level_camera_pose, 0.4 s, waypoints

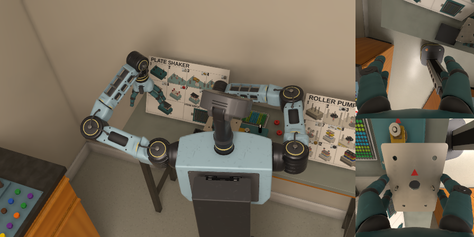R 19 1513 1275, 1 100 -1, -37 0 -93, 98, tips 18 -57 132, 19 57 132, -19 57 132, -19 -57 132. L -289 1294 1255, 0 100 0, 99 0 -13, 112, tips 19 66 131, 19 -66 131, -19 -66 131, -19 66 131. Base. Camera 1638, -9 75 66, 99 12 0
R505878569501600499463500407098t500500500i500500500m500500500r500500500 L428823564500600500599500487112t500500500i500500500m500500500r500500500 B500500500

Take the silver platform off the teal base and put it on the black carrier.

R484887569500600500463500407083t500523502i500463500m500463500r500536501 L428823564500600500599500488112
